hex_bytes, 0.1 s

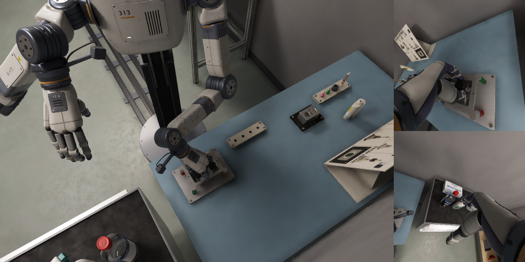R -288 605 322, 0 100 0, 15 0 -99, 96, tips 15 -12 123, 21 106 124, 4 106 125, -13 107 122, -28 104 102. L -37 1051 379, 0 100 0, -92 1 40, 24, tips 15 -29 124, 24 -67 125, 7 -68 125, -10 -41 58, -21 -40 53. Base. Camera 1156, -3 88 47, 100 4 0

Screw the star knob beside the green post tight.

8008008008008008000008008008008008008008008008008008008008008008007F880A8007FF8018E4E82800800800800800800800800800800800800800800800800800800
